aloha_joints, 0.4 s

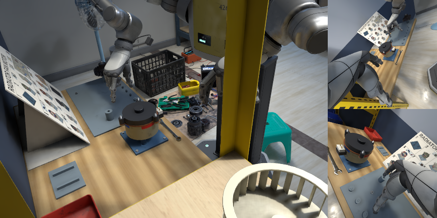R joints 103 66 -100 135 -124 60 -91, 472 -141 80, 0 0 -100, 97 25 0, 65, tips 9 -5 134, 17 104 136, 7 47 80, -11 44 72. L joints 117 107 -117 130 -65 43 161, 411 268 187, -1 0 -100, -61 79 0, 104, tips 9 10 133, 26 -112 134, 7 -112 135, -11 -43 71. Torso joints 661. Base. Camera 901 583 553, -53 -63 -56, -72 69 -8
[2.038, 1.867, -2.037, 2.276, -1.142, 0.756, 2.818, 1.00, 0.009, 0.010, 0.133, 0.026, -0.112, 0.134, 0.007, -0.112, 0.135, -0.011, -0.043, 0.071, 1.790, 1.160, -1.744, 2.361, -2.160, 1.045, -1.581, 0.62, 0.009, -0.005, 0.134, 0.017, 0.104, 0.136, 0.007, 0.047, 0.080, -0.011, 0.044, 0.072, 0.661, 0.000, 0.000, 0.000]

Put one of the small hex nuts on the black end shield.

[2.038, 1.867, -2.037, 2.276, -1.142, 0.756, 2.818, 0.99, 0.008, 0.010, 0.133, 0.026, -0.112, 0.134, 0.007, -0.113, 0.135, -0.011, -0.043, 0.071, 1.755, 1.148, -1.748, 2.365, -2.210, 1.052, -1.556, 0.47, 0.012, 0.004, 0.133, 0.016, 0.087, 0.127, 0.007, 0.047, 0.080, -0.011, 0.043, 0.072, 0.661, 0.000, 0.000, 0.000]
